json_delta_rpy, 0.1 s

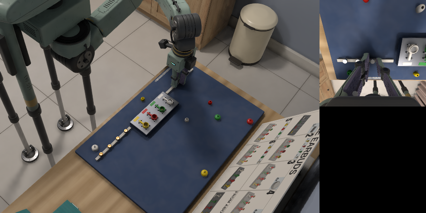R 552 160 36, 0 0 -100, -2 -100 0, 17. Base. Camera 932 -541 1006, -30 49 -82, 78 62 8

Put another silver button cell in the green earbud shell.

{"arm": {"grip": 0.08}}
